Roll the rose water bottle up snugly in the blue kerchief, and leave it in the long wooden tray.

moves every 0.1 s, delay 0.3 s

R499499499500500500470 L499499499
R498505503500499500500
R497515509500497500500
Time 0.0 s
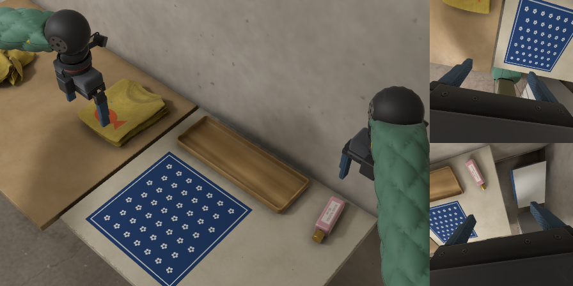C548 R574718408500600500574500432110e553682284 L427720468500600500574500432110e305686493

R496527515500495500500
R495535520500494500500
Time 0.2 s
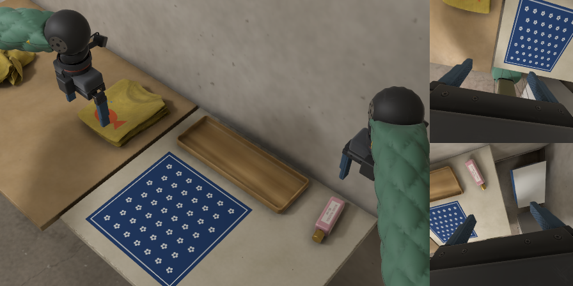C548 R574719409500600500574500433087e553683285 L427720468500600500574500432110e305686493

R495539522500494500500e505513525
R495541522500493500500e504513527
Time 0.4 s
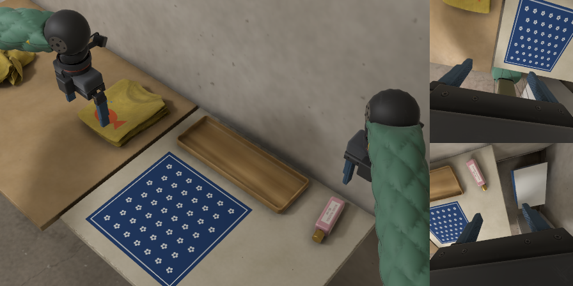C548 R573725412500600500577500436080e554685288 L427720468500600500574500432110e305686493

R494540522501493500500e505517527
R495540522501493500500e505519528
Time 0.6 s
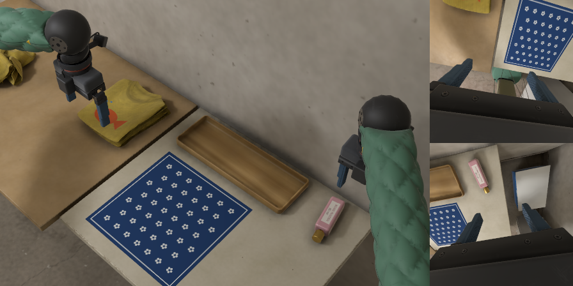C548 R572734417500600499579500439080e555688292 L427721468500600500574500432110e305686493

R496539522501493500500e504518529
R495542522500493500500e503518531
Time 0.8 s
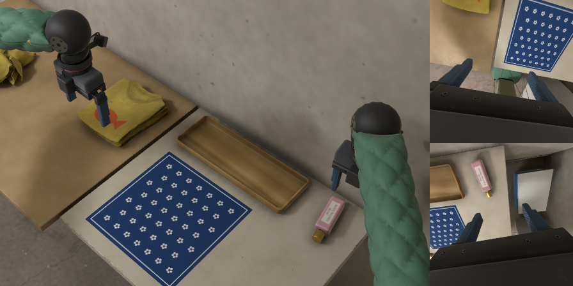C548 R571743422500600500583500444080e556691296 L427721468500600500574500432110e305686493

R495542522500494500500
R495540522501496499500
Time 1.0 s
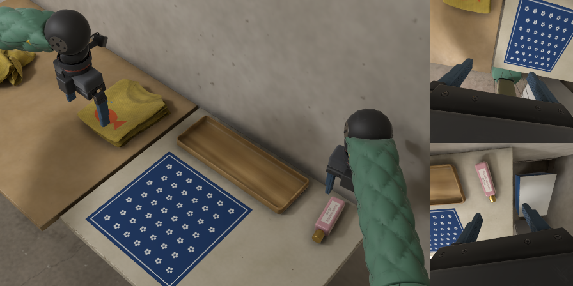C548 R571749426500600500585500447080e556692298 L427720468500600500574500432110e305686493

R496535518501498499500
R496528514
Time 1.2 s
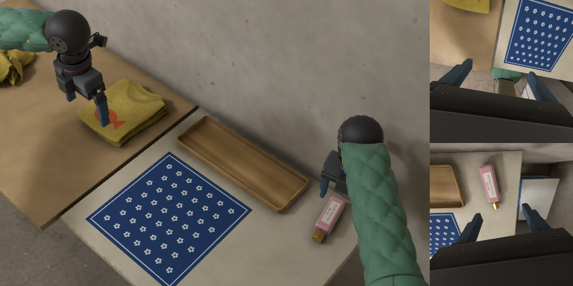C548 R570759431499600499587500451080e557695303 L427721468500600500574500432110e305686493

R497517509
R499507503
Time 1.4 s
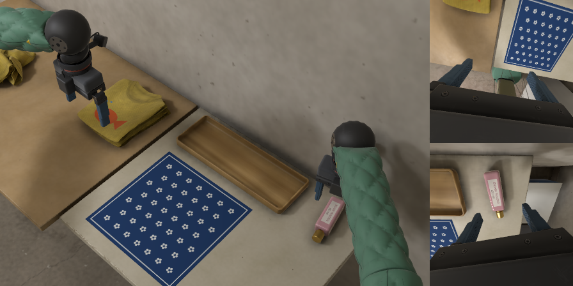C548 R569770437500600500589500454080e557701310 L427721468500600500574500432110e305686493

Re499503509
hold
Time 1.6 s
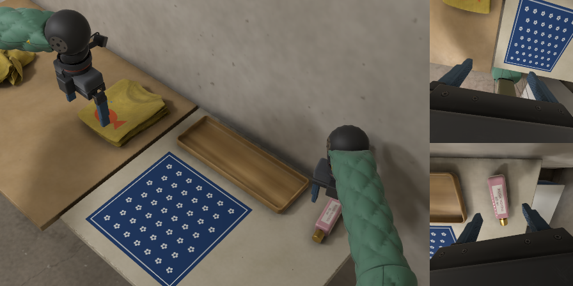C548 R568774439500600500589500454080e557703313 L427721468500600500574500432110e305686493

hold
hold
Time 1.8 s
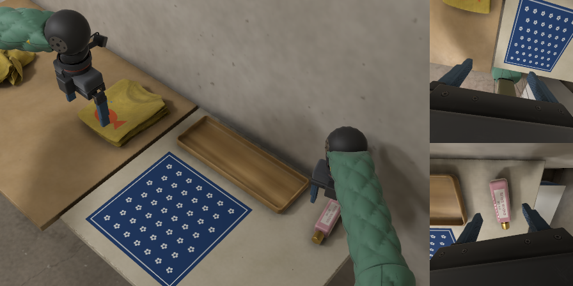C548 R568775439500600500589500454080e557703313 L427721468500600500574500432110e305686493

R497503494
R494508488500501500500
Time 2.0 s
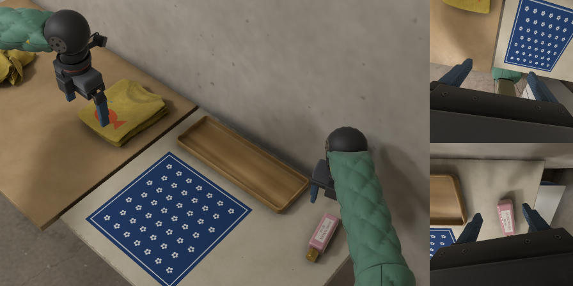C548 R568775439500600500589500454080e557703313 L427720468500600500574500432110e305686493

R492512483500502500500
R490515480500503500500
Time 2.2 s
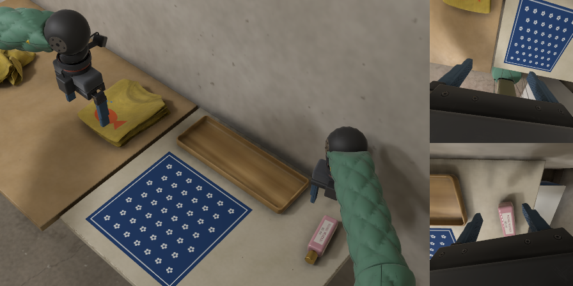C548 R568775439500600500589500454080e557703313 L427721468500600500574500432110e305686493

R489517479500503500500e503507491
R490517480500503501500
